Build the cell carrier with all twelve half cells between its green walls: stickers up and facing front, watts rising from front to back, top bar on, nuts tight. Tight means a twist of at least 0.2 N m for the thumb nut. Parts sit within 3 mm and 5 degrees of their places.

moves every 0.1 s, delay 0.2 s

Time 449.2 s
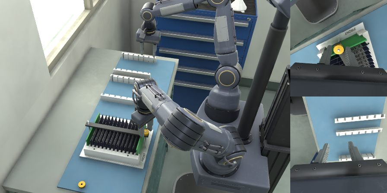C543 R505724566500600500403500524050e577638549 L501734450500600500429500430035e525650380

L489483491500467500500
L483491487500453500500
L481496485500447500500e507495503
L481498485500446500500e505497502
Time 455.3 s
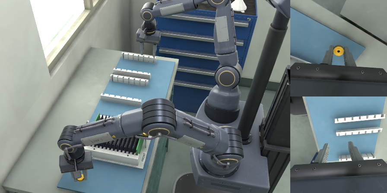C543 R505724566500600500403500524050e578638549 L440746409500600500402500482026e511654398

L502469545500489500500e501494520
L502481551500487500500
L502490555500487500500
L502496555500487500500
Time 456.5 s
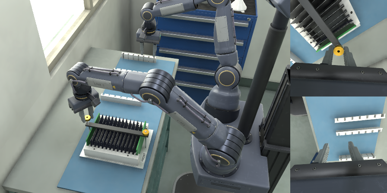C543 R505724566500600500403500524050e578638549 L442731465500600499421500439026e509656428

hold
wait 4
L501503498501500500500
L501506498
L501507499
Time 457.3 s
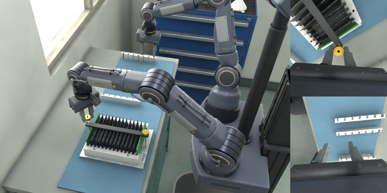C543 R505724566500600500403500524050e578638549 L442731465500600500421500439026e509656427

L501507500
L501507499
L501506499
L500506499
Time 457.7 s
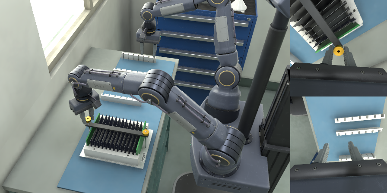C543 R505724566500600500403500524050e578638549 L442735465500600500421500439026e508657427

L500505499
L501503499
hold
hold
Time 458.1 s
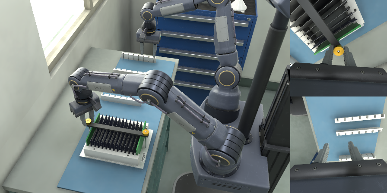C543 R505724566500600500403500524050e578638549 L442737465500600500421500439026e508657428

L501501499500523501500e496503492
L501501499500546501500
L501501499500553500500
L501501499500554500500
L501501499500556500500
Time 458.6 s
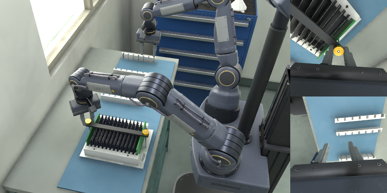C543 R505724566500600500403500524050e577638549 L442737465500600501403500477026e506658424

L501501499500556501500
L501501499500556501500
L501501499500556501500
L501501499500555500500e493508489
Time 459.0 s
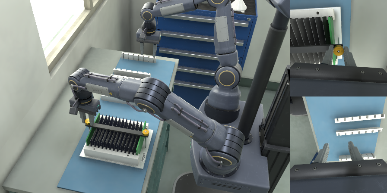C543 R505724566500600500403500524050e577638549 L441737465499600501417499556026e505660420

L501500499500556501500
L501500499500555501500
L501500499499555501500
L502500499499555501500
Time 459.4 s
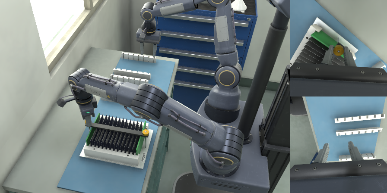C543 R505724566500600500403500524050e577638549 L441737465499600501485499599026e502662416

L502500499500555500500
L502500499499554500500e493511492
L501500498499556501500
L501500498500554500500
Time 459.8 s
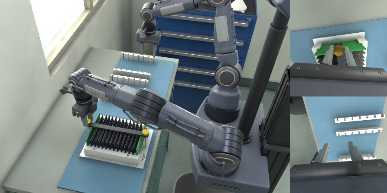C543 R505724566500600500403500524050e577638549 L441737465500600501562499578026e500665413

L501500498500554500500
L501500498499554501500
L501500498499555501500
L501500498500554501500
